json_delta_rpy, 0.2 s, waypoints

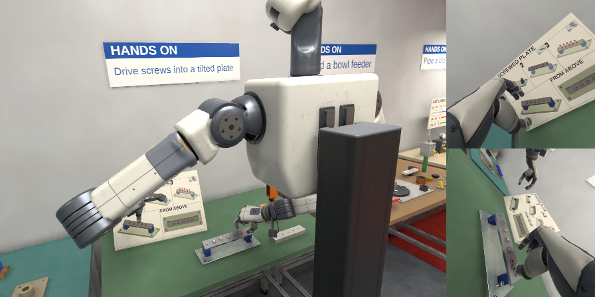R 378 12 100, 52 5 -86, 56 74 38, 20, tips 15 21 125, 15 69 126, 6 44 75, -9 41 66, -21 39 59. L 559 397 195, 42 -3 -91, -90 7 -42, 50, tips 15 -14 124, 23 -79 126, 6 -79 125, -10 -40 66, -21 -39 59. Base. Camera -455 463 701, 88 -40 -26, -43 -90 -5

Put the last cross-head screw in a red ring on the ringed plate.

{"right": {"position": {"x": -8.6, "y": -18.1, "z": -10.0}, "rotation": {"roll": -7.8, "pitch": 0.7, "yaw": 15.0}, "grip": 0.11, "thumb": {"thumb_x": 0.5, "thumb_y": 8.5, "thumb_z": -0.9}, "index": {"index_x": 0.6, "index_y": -8.8, "index_z": -1.0}, "middle": {"middle_x": -0.1, "middle_y": 0.5, "middle_z": 1.3}, "ring": {"ring_x": 0.0, "ring_y": 0.0, "ring_z": 0.1}, "little": {"little_x": 0.2, "little_y": -0.1, "little_z": 0.0}}, "left": {"position": {"x": 0.1, "y": -0.7, "z": 0.2}, "thumb": {"thumb_x": -0.1, "thumb_y": 0.0, "thumb_z": 0.0}, "index": {"index_x": 0.0, "index_y": 0.2, "index_z": 0.0}, "ring": {"ring_x": 0.0, "ring_y": 0.0, "ring_z": -0.5}, "little": {"little_x": 0.5, "little_y": 0.8, "little_z": -0.6}}, "base": {"forward": 0.0, "left": -0.7, "turn_left": 0.0}}
